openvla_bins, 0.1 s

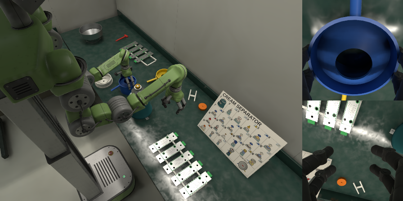R 122 36 1082, 2 64 77, -81 -44 39, 60, tips 18 -38 147, 18 38 147, -18 38 147, -18 -38 147. L -181 -143 1508, 2 64 77, -50 -66 56, 125, tips 19 73 146, 18 -68 147, -18 -68 147, -18 71 146. Base. Camera 1919, -2 -64 -77

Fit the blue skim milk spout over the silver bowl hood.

128 128 128 128 128 128 121 128 128 128 128 128 128 128 128 128 128 128 128 128 127 126 128 128 128 223 128 128 128 128 128 128 128 128 128 128 128 128 128 128 128
